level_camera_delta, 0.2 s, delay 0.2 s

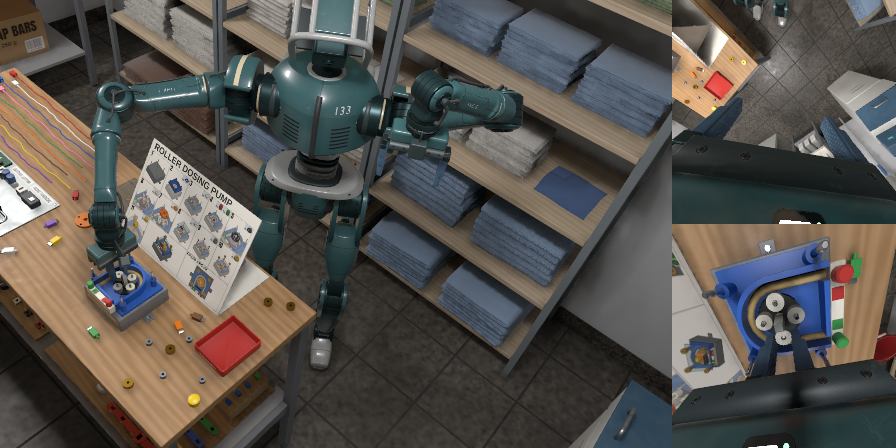R -405 1255 956, 0 100 1, -65 0 -76, 21. L 256 816 937, 0 100 0, 99 0 -15, 110. Base. Camera 2206, 9 72 69, 99 -12 0

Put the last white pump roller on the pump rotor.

R500509500500500500491 B500500500
